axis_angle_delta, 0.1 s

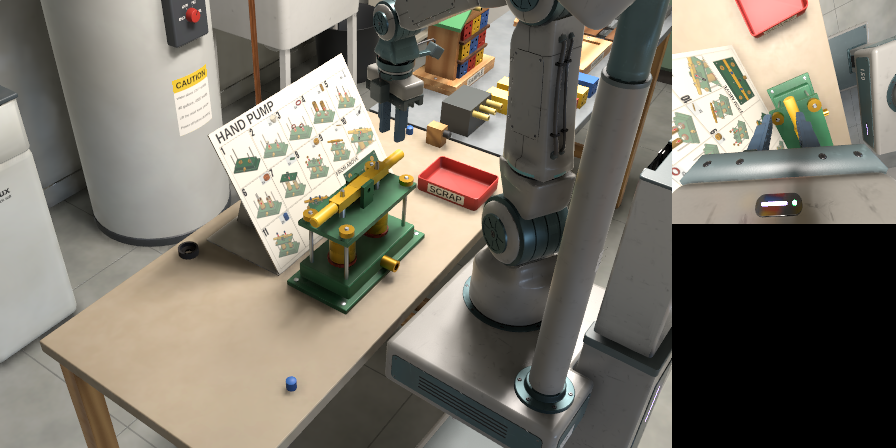R 397 -106 234, 0 0 -100, -96 27 0, 34. Base. Camera -292 920 965, 49 -62 -61, -78 -63 0

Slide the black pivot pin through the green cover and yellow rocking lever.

position: 1.1 -5.0 -1.1; rotation: 0.01 0.00 -1.00 9.3
base: 0.0 0.0 0.0
